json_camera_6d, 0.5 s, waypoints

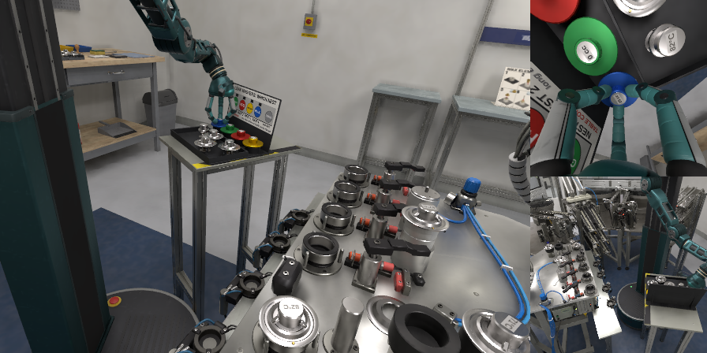R -170 -216 1182, -10 90 43, -92 -25 31, 23, tips 0 -20 151, 17 10 151, -17 10 151. Base. Camera 338, 10 -90 -43
{"arm": {"position": [-0.170, -0.216, 1.182], "rotation": [-0.385, 0.363, -0.848, -0.918, -0.249, 0.310], "gripper": 0.023, "thumb": [0.000, -0.020, 0.151], "index": [0.017, 0.010, 0.151], "middle": [-0.017, 0.010, 0.151]}, "base": [0.000, 0.000, 0.000]}

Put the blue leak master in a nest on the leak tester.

{"arm": {"position": [-0.168, -0.239, 1.171], "rotation": [-0.383, 0.370, -0.846, -0.919, -0.246, 0.309], "gripper": 0.008, "thumb": [0.000, -0.009, 0.145], "index": [0.001, 0.001, 0.142], "middle": [-0.002, 0.001, 0.143]}, "base": [-0.001, 0.000, 0.000]}
